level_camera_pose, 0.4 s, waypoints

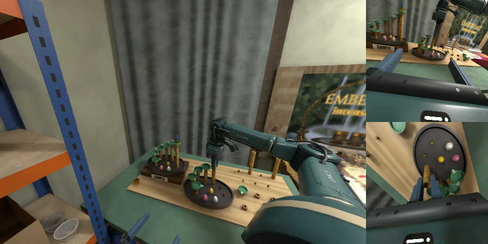R 156 388 506, 0 100 0, -60 1 -80, 17. L -70 420 251, 54 -7 84, 84 0 -54, 110. Base. Head -38 18. Camera 531, 0 31 95, 100 0 0
R539597376500600500440501420017 L483605313554493584584500446110 B500500500 E500500

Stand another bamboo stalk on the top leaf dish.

R539598377500600500440501420014
